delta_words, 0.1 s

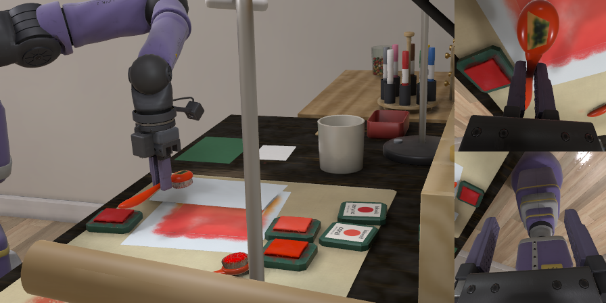R -364 174 985, 0 100 0, -91 0 -41, 68. L -128 401 1171, 2 100 1, 70 -1 -71, 9. Camera 475, -2 29 96, 100 5 0

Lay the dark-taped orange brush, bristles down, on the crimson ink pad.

R right 0 tipaway 0 L left 39 up 13 away 4 tipaway 1 cw 9 close 9
